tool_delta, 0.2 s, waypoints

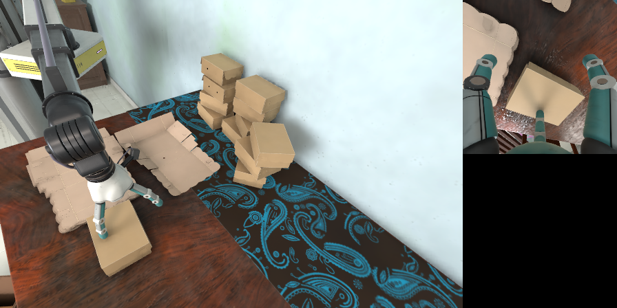R -212 530 315, 12 99 8, 60 -1 -80, 142, tips 0 -82 147, 71 41 147, -72 42 146. Camera 616, 8 70 71, 99 -12 0

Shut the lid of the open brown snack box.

R496503501501494500500m501499501
